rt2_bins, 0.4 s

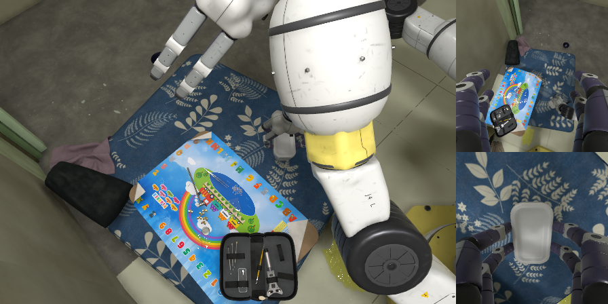R 793 -317 180, 10 -6 -99, -94 -34 -8, 90, tips 29 -57 234, 29 59 234, -29 58 234, -29 -58 234. L 946 -46 974, 57 -8 -82, -16 -99 -1, 202, tips 29 117 235, 29 -117 235, -29 -117 235, -29 117 235. Camera 683 406 1454, 23 -41 -88, -94 -33 -9

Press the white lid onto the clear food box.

0 130 123 126 132 129 128 159 128 128 128 128 128 128 128 128 128 128 128 128 128 128 128 128 128 128 0 128 128 128 128 128 128 128 128 128 128 128 128
